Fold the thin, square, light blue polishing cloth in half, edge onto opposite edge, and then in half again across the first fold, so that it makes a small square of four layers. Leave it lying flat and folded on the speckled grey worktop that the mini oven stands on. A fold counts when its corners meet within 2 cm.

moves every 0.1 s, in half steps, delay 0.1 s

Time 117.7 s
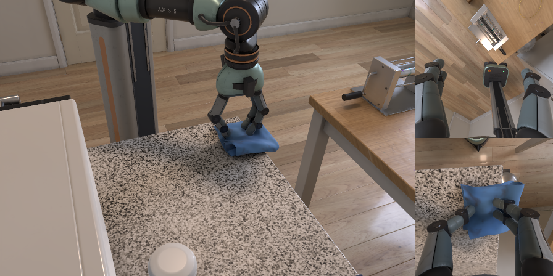C539 R521613396503600501594497535029t500476646i512522647m488523647e446551428 L640546503500600500459500409126t500575645i512426647m488426647e572514535

R512448503491500525500t500491500i500510500m500509500
R518458505488500528500t500483500i500518500m500518500
R523468506487500530500t500481500i500520500m500519500
R524478507489500531500t500487499i500514499
R524488507489500531500
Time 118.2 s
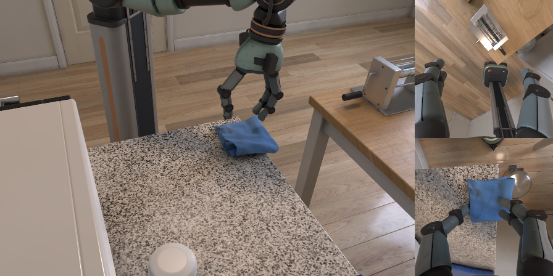C539 R525602397479597492591523534063t500459646i512539647m488539647e468554435 L640546503500600500459500409126t500575645i512426647m488426647e572514535

R523496506489500531500
R522504507487500530500
R523510508487500530500
R522514507489500527500
R520518506490500522500
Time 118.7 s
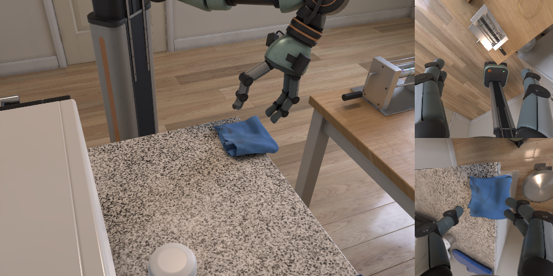C539 R531602398454587483582549530071t500455645i512544646m488543647e485551441 L640546503500600500459500409126t500575645i512426647m488426647e571514535

R516522506491500521500
R513522506493498517500
R509520504494498513500
R505516503494500508500
R502510504
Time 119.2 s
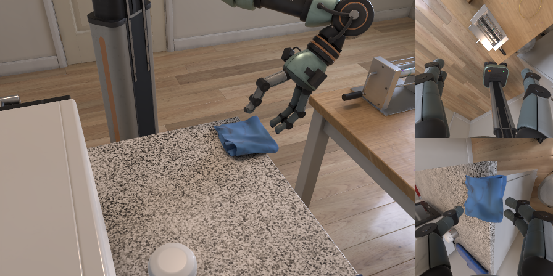C539 R535608399439576477571565527071t500455645i512544646m488543647e499544442 L640546503500600500459500409126t500575645i512426647m488426647e571514535

R501502503500500500500
hold
hold
R497498501
hold
R497508501
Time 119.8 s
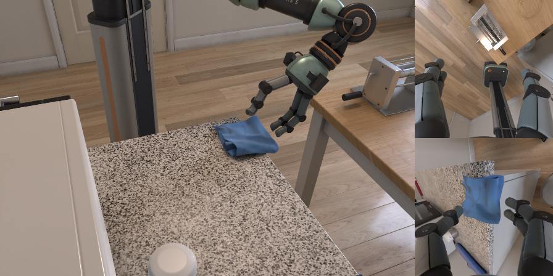C539 R536610399437574476570567526071t500455645i512544646m488543647e501543442 L640546503500600500459500409126t500575645i512426647m488426647e571514535

R497520501499500502500
R496528499
R491530499
R482526495
R474518492t500502500i500498500m500499500
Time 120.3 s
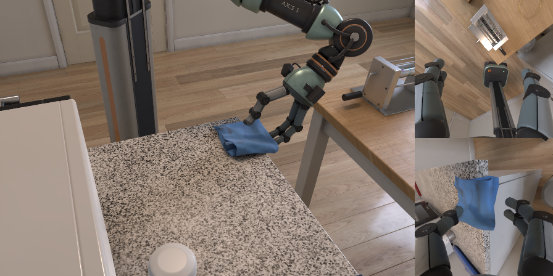C539 R535616399437573476569568526071t500455645i512544646m488543647e504540440 L640546503500600500459500409126t500575645i512426647m488426647e571514535

R469510492500500500500t500505500i500495500m500495500
R471502490t500505500
R476498493t500505500i500495500m500495500
R485496497t500505500i500495500m500495500
Rt500505500i500495500m500495500
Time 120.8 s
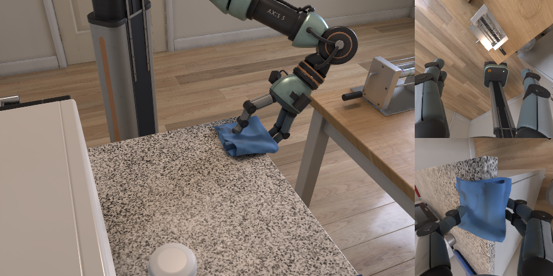C539 R528618396437574476569568526059t500461645i512538646m488538647e498545440 L640546503500600500459500409126t500575645i512426647m488426647e571514535

R501496503t500505500i500495500m500495500
R502496504t500505500i500495500m500495500
R503494502t500505500i500495500m500495500
R503494502t500505500i500495500m500494500
R502496504t500505500i500495500m500494500
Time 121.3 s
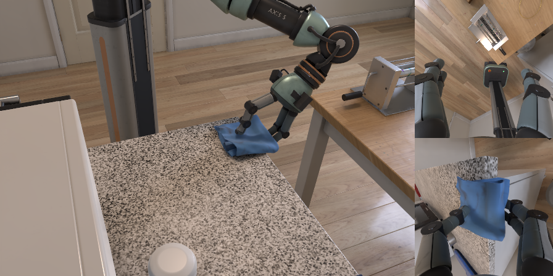C539 R530618397436573476569568526045t500469645i512531647m488531647e499544440 L640546503500600500459500409126t500575645i512426647m488426647e571514535

R502496504t500505500i500495500m500494500
R503496502t500505500i500495500m500494500
R503498502t500505500i500495500m500494500
R502498504t500505500i500495500m500494500
R502496504t500505500i500495500m500494500
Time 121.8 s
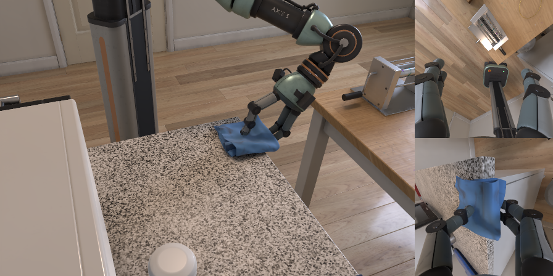C539 R531618397436573476569568526031t500475645i512525647m488523647e500543440 L640546503500600500459500409126t500575645i512426647m488426647e571514535

R501496503t500505500i500495500m500494499
R501496503t500505500i500495500m500494499
R502494504t500505500i500495500m500494500
R502494504t500505500i500495500
R501494503t500505500i500495500m500495500
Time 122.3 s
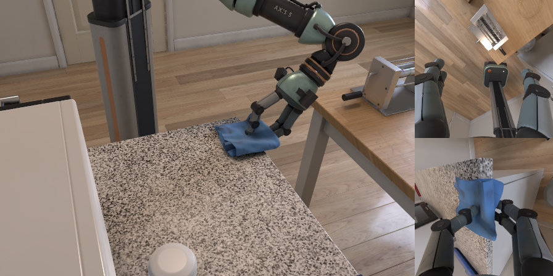C539 R532617398437573476569568526016t500483645i512518647m488515647e501543440 L640546503500600500459500409126t500575645i512426647m488426647e571514535

R502494501t500505500i500495500m500495500
R502494501t500505500i500495500m500494500
R501492503t500505500i500495500m500495500
R501492503t500505500i500495500m500494500
R499494502t500505500i500494500m500494500
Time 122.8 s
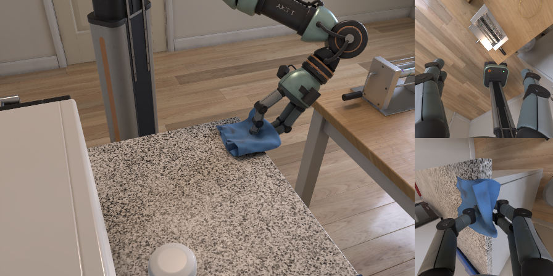C539 R533616398437573476569568526002t500490646i512511647m488508647e502542440 L640546503500600500459500409126t500575645i512426647m488426647e571514535

R499492502t500506500i500494500m500493500
Rt500506500i500494500m500493499
R497494501t500502499i500493499
Rt500505498i500494499
Rt500510496i500493497m500490496
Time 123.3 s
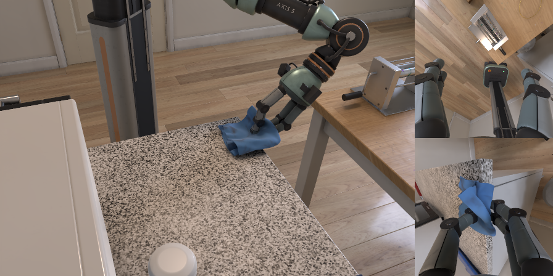C539 R533615398437574476569568526000t500490647i512507648m488506649e501542440 L640546503500600500459500409126t500575645i512426647m488426647e571514535

Rt500514494i500491496m500488495
Rt500517492i500489494m500486493
hold
hold
Rt500516493
R496498499
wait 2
R496492499499500494500
R493486500499500487500
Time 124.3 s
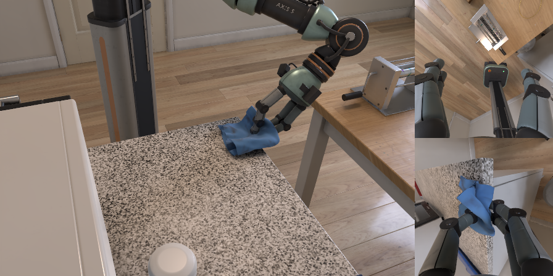C539 R533614398438574476570567525000t500491647i512506647m488506649e500543441 L640546503500600500459500409126t500575645i512426647m488426647e571514535

R491478499497498479500
R489470498497498472500
R486464496495502468500
R486460493496504466500
R484456487496506466500
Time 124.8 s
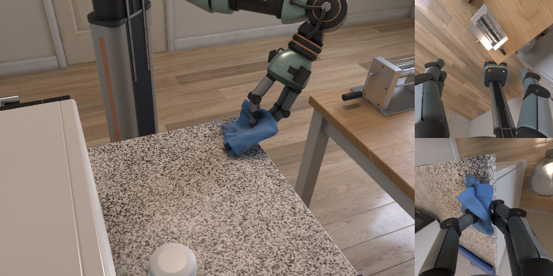C539 R531608397456586474584550524000t500491647i512506648m488506649e486551445 L640546504500600500459500409126t500575645i512426647m488426647e571514535

R484454484496510466500
R482456481495512468500
R480456479497516469500
R478460478498520470500
R479462477499522473500
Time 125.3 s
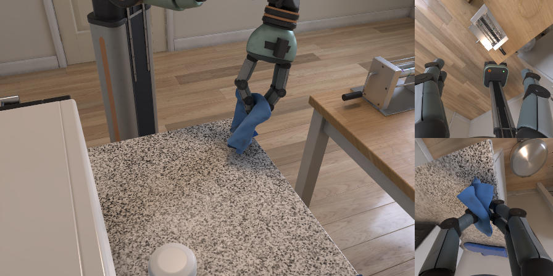C539 R528596392482595474597522512000t500492647i512506648m488506649e468555440 L640546503500600500459500409126t500575645i512426647m488426647e572514535

R479464474499524476500
R480468472501528477500
R481474471502528479500
R481476471502530482500
R480478472504532483500
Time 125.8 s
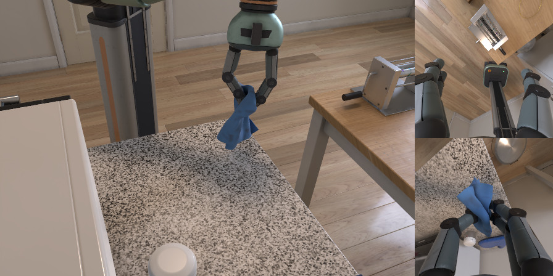C539 R523588384497597476599500487000t500492647i512506648m488506649e452551424 L640546503500600500459500409126t500575645i512426647m488426647e572514535

R482482473504532483500
R482486473503532485500
R483488472503532488500
R484490473503532488500
R484492473503534488500
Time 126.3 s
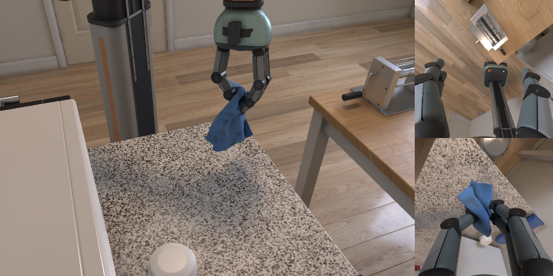C539 R519585376503598479590488458000t500492647i512506647m488506649e441541410 L640546503500600500459500409126t500575645i512426647m488426647e572514535

R486496474505534489500
R488496475504534491500
R488498475504534491500
R488500475504534491500
R489500476503536492500
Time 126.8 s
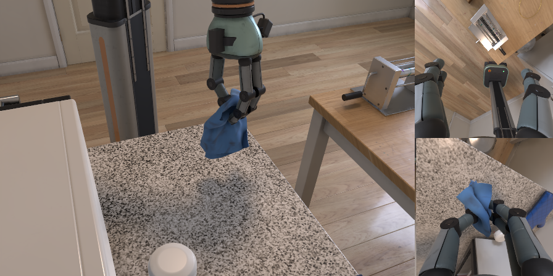C539 R516584368506598481570482431000t500492647i512506647m488506649e435531401 L640546503500600500459500409126t500575645i512426647m488426647e572514535

R492500480503534492500
R493502481500532493500
R494502484500530493500
R494502487502526494500
R498500489501520496500
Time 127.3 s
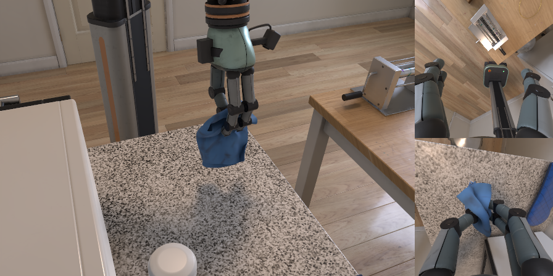C539 R514585363507598481545480413000t500492647i512506647m488506649e433527398 L640546503500600500459500409126t500575645i512426647m488426647e572514535

R500500493499516497500
R499500497499512497500
R497498501
hold
hold
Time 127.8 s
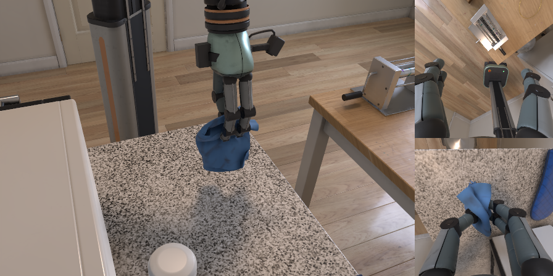C539 R514586361507598480535479409000t500492647i512506647m488506649e434527398 L640546503500600500459500409126t500575645i512426647m488426647e572514535

hold
hold
hold
R499498504
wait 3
R498504503491500496500
R498512503481500492500
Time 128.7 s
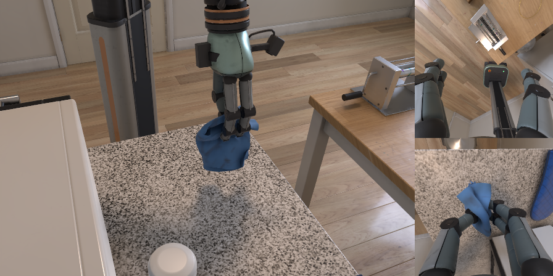C539 R514586361508598480535478409000t500492647i512506647m488506649e433528399 L640546503500600500459500409126t500575645i512426647m488426647e572514535

R497520508473502489500
R495522511467502488500
R492526519466500487500
R491530525466500487500
R488534533466500487500
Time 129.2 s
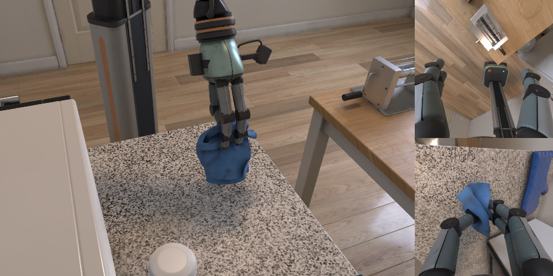C539 R513592362516589457531454417000t500492647i512506647m488506649e427533407 L640546503500600500459500409126t500575645i512426647m488426647e572514535

R486538539467500488500
R483536544474500492500
R482536545478500493500
R482534545483500493500
R482532545488500497500
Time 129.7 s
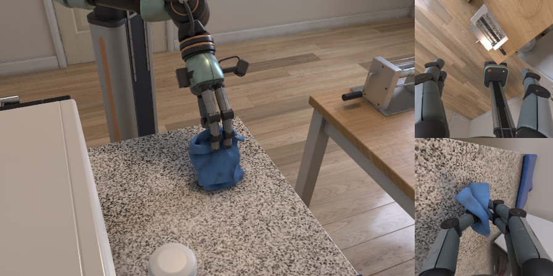C539 R510602372524573436525431432000t500492647i512506647m488506649e421545433 L640546503500600500459500409126t500575645i512426647m488426647e572514535

R481532547492500497500
R481528547495500497500
R482524545
R484518542498500499500
R487512534
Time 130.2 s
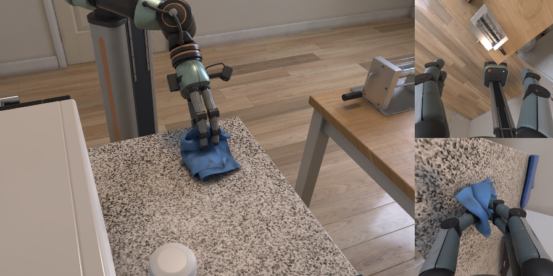C539 R505611385526567431523426437000t500492647i512506647m488506649e419547455 L640546503500600500459500409126t500575645i512426647m488426647e572514535

R489508524
R494502513
R497500505
hold
hold
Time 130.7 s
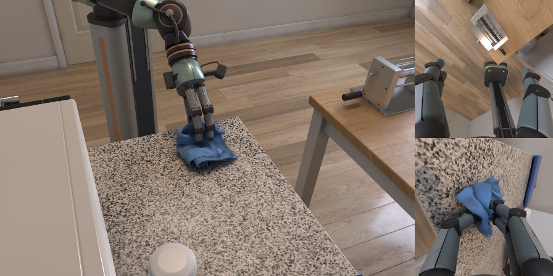C539 R503612390526567430523426437000t500492647i512506647m488506649e418547458 L640546503500600500459500409126t500575645i512426647m488426647e572514535

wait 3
R498498499
hold
hold
R499500502
hold
R499498502t500512494i500492496m500488494
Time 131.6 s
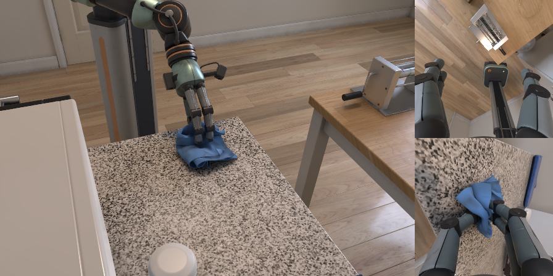C539 R503613389526567431523426437000t500492647i512506647m488506649e418547458 L640546503500600500459500409126t500575645i512426647m488426647e572514535

R498494499t500502497i500501498m500498497
R499494497t500490499i500510499m500510498
R499494497t500487499i500513499m500513498
R501494496t500486500i500513500m500515499
R499492497t500493500i500507500m500508500
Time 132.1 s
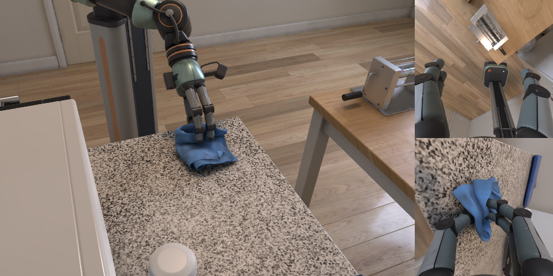C539 R504612389526567431523426437014t500483645i512515646m488515647e418547457 L640546503500600500459500409126t500575645i512426647m488426647e572514535

R501492498
R499494497
R497494505t500495500i500505500m500505500
R491492521
R484488538502500501500t500496500
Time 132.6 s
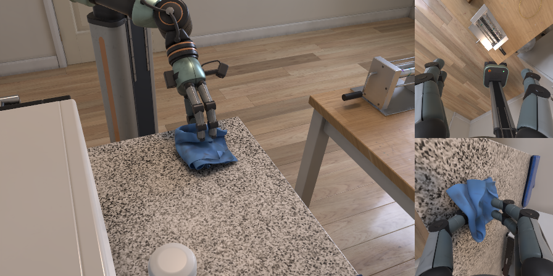C539 R504611388526567431523426437026t500478645i512521646m488521647e418547456 L640546503500600500459500409126t500575645i512426647m488426647e572514535

R481478550505500503500
R480470552508500503500
R483466544509500504500
R486468532509500504500
R490472522508500503500
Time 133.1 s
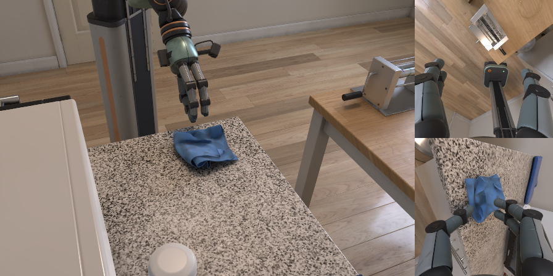C539 R500605400524571434525430433034t500474645i512525646m488525647e414543467 L640546504500600500459500409126t500575645i512426647m488426647e572514535

R493482514506500502500
hold
R499496502
hold
hold
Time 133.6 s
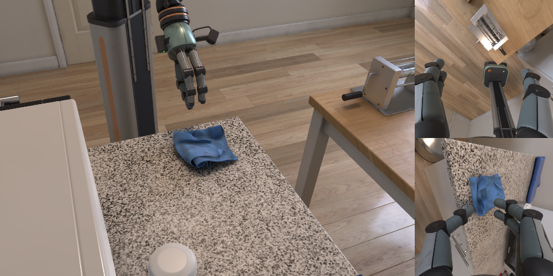C539 R498601403523574437526433430034t500474645i512525646m488525647e412542469 L640546503500600500459500409126t500575645i512426647m488426647e572514535

R499498497502496504500t500491500i500509500m500509500
R500496493505490511500t500488500i500512500m500512500
R503494488507486514500
R506492484508482517500
R504492483508478520500
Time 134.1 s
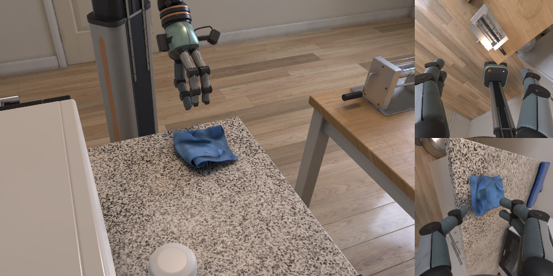C539 R499600401522579442537439430055t500463645i512535646m488535647e412543462 L640546503500600500459500409126t500575645i512426647m488426647e572514535

R504492483509476523500
R504494483509474523500
R504494483510474521500
R504496483511474519500
R504496483509472518500
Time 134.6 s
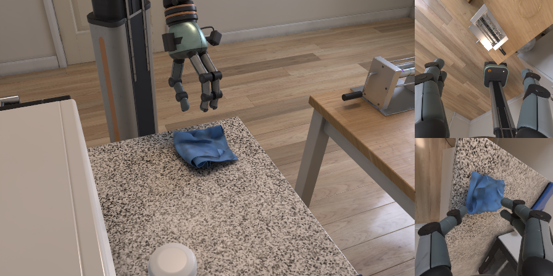C539 R501599396517587454564455438057t500462645i512536646m488537647e412542442 L640546503500600500459500409126t500575645i512426647m488426647e572514535

R506496484509472518500
R506496484509472518500
R506498484509472518500
R503500485509472516500
R503498485510470514500
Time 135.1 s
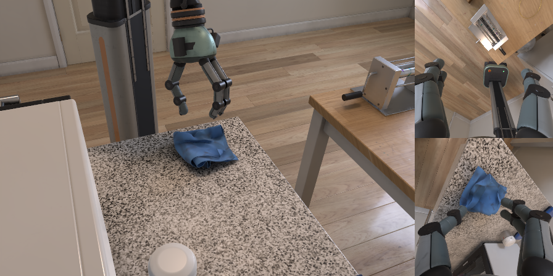C539 R502599392512593466585472455057t500462645i512536646m488537647e416539426 L640546503500600500459500409126t500575645i512426647m488426647e572514535

R503498485510470514500
R504500486510470514500
R504502486511470512500
R504502486511468512500
R504502486509468511500
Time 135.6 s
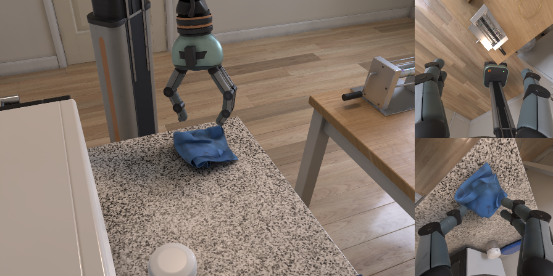C539 R503600388508597478597487479057t500462645i512536646m488537647e420535415 L640546503500600500459500409126t500575645i512426647m488426647e572514535

R503504488511470509500
R503506488511470509500
R503508488509468508500
R502510489510468507500
R501512491510470507500
